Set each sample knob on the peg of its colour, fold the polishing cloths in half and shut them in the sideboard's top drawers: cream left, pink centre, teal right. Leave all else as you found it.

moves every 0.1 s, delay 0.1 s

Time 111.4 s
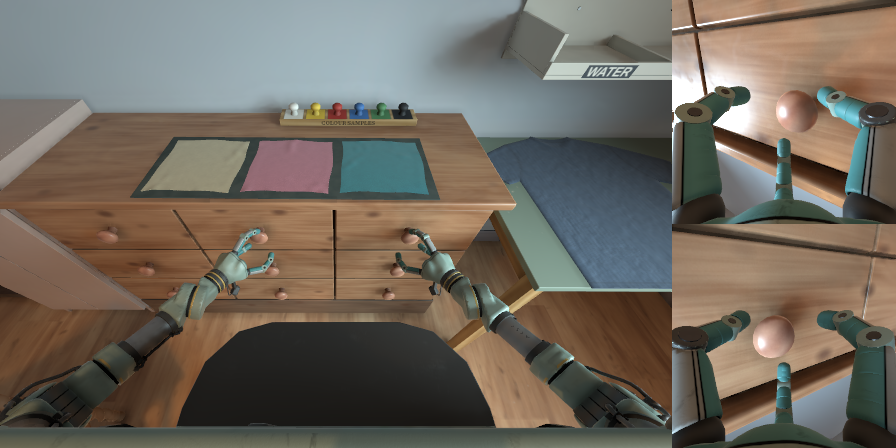C550 R556665367456525586419447475080t500452646i542524646m458524646e606624255 L438665367544526586419553526081t500548647i542475647m458476647e388623255 E500550

R500498507 L501498507
R500498507 L501498507
R500498507 L501498507
R500498506 L500498506
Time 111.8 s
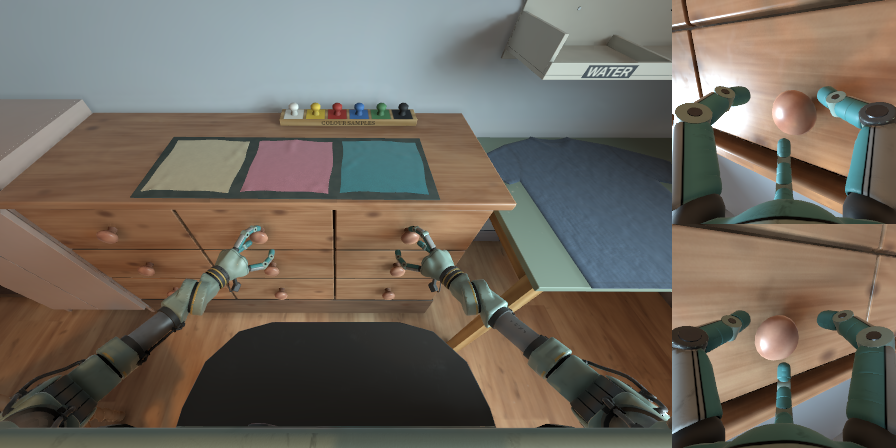C550 R556665369457525586419447475080t500452646i542524646m458524646e606624258 L438665370544526586419553526081t500548647i542475647m458476647e389623258 E500550

R500498507 L500498506e499495512
R500499507 L500498507e499494512
R500499507 L500498507
R500499507 L500499507
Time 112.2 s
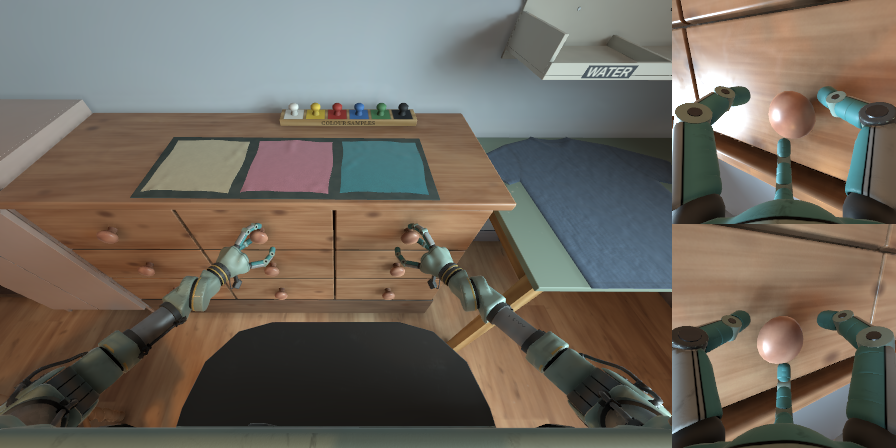C550 R556665372457525586419447475080t500452646i542524646m458524646e605623260 L438665372544526586419553526081t500548647i542475647m458476647e388622261 E500550

R500498507 L500499506
R500498506 L500499506i500501500m501500500
R500499505 L500498505
R500499504 L500498504
